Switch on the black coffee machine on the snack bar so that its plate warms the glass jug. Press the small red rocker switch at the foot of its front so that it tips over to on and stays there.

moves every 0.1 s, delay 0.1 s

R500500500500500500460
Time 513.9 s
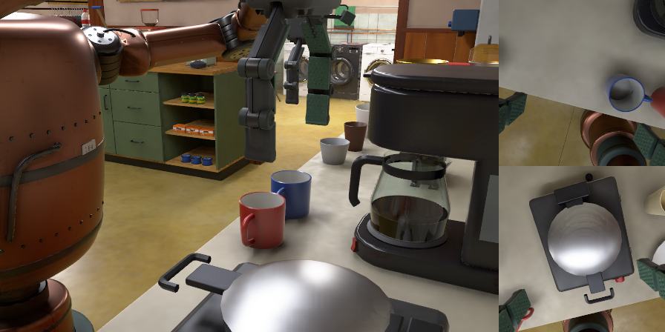C519 R508530363500600500455500411138e427501348 L528544501500600500455500411138e489515573

R502502508500498499460e500496500
R506505520500495497460e499491501
R512510536499491495460e497484503
R517513548499487493460e500481507
R520517557498485492460e506490511
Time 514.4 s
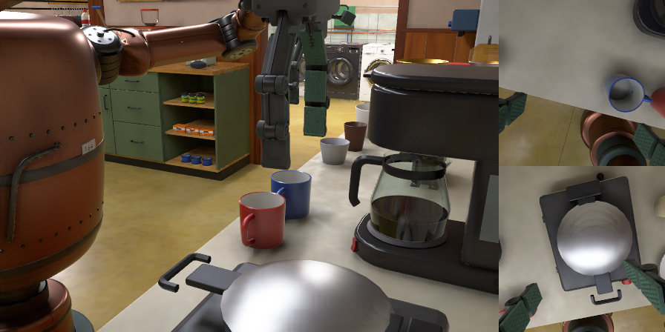C519 R510532370503600499460501408110e427499349 L528544501500600500455500411138e489515573

R522520562499484491460e510500513
R521523564499483490460 L499499500
R521525564499483490460
R521526563499483491460
R520527562499483491460
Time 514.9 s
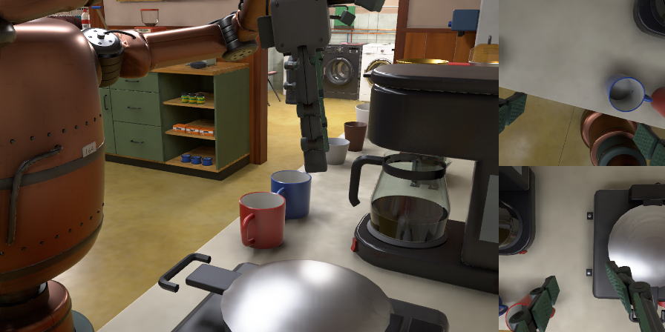C519 R519541395516599499483502401064e431498354 L528544501500600500455500411138e489516573

R518530559499483491460
R517533556499484490460
R516533548499485491460
R514528539500488493500
R510519526500491495500
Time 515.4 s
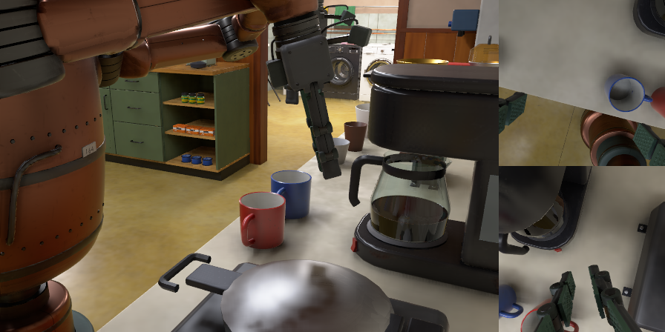C519 R527554418528596502506500400019e439506362 L528544501500600500455500411138e489516573

R505510513
hold
hold
hold
hold
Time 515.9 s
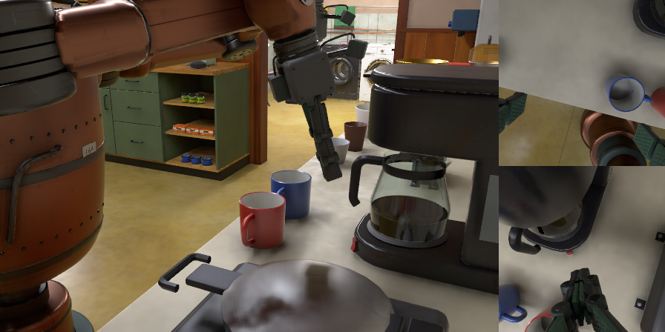C519 R529558423531595503512500401000e441510365 L528544501500600500455500411138e489516573

R499511503
R499522506500501500500
R499537509
R500543509
R501547509
